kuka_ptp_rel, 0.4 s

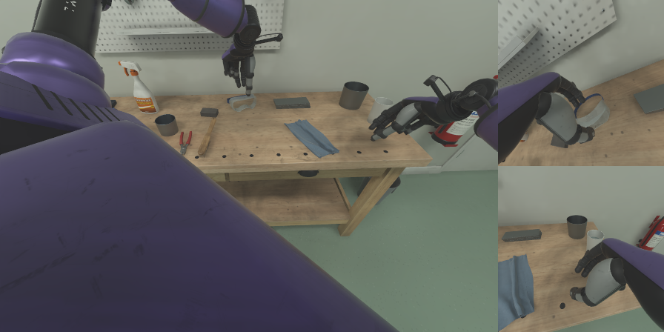R joints 85 3 -74 46 -98 53 -148, 999 128 77, -21 46 -86, 96 28 -8, 49, tips 26 45 218, 41 119 219, 11 120 219, -17 70 115, -37 68 104. L joints -40 134 20 84 86 -59 94, 845 774 135, 0 -1 -100, -45 -89 1, 85, tips 26 -26 218, 41 -138 220, 11 -137 220, -18 -70 116, -37 -68 104. Torso joints 413. Camera 117 55 590, 50 48 -72, 68 -73 -1

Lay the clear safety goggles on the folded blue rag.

R: PTP_REL {A1 0.01, A2 0.07, A3 -0.02, A4 0.14, A5 -0.02, A6 0.00, A7 0.09}
L: PTP_REL {A1 -2.09, A2 -0.40, A3 -0.25, A4 0.41, A5 -1.72, A6 2.16, A7 1.27}
L: GRIP(85.1)
